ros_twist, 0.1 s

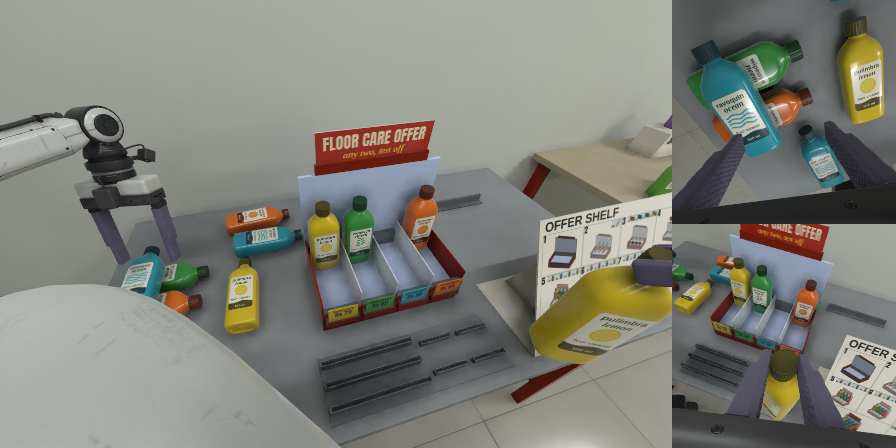R 468 -117 385, 32 67 -67, 90 -44 -1, 32. L 203 587 171, -21 -23 -95, 61 -79 6, 100. Base. Head 36 42. Camera 138 49 593, 60 44 -67, 59 -81 0

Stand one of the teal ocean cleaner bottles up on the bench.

right_twist: {linear: {x: 0.000, y: 0.000, z: 0.000}, angular: {x: 0.00, y: 0.00, z: 0.00}}
right_gripper: {position: 0.000}
left_twist: {linear: {x: -0.024, y: 0.179, z: -0.083}, angular: {x: -0.08, y: 0.33, z: 0.51}}
left_gripper: {position: 0.100}
cmd_vel: {linear: {x: 0.000, y: 0.000}, angular: {z: 0.00}}
head: {pan: 0.00, tilt: 0.00}
